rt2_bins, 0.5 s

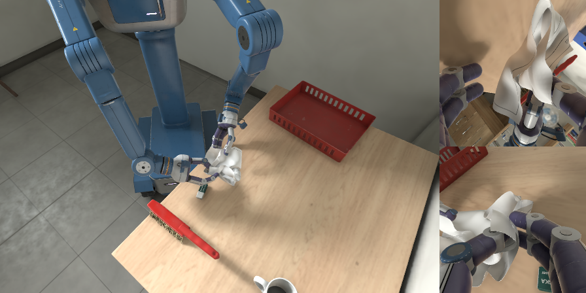R 551 176 59, 8 92 -39, 94 -20 -28, 0, tips 0 -6 146, 12 4 147, -12 4 146. L 447 217 48, 78 -34 -53, 63 36 69, 64, tips 0 41 146, 12 -40 147, -12 -39 147. Camera 997 153 799, -60 6 -80, 13 99 -2

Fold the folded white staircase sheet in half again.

0 128 128 128 128 128 128 254 128 128 128 128 128 128 128 128 128 130 129 128 128 128 128 148 128 123 128 128 132 128 128 132 128
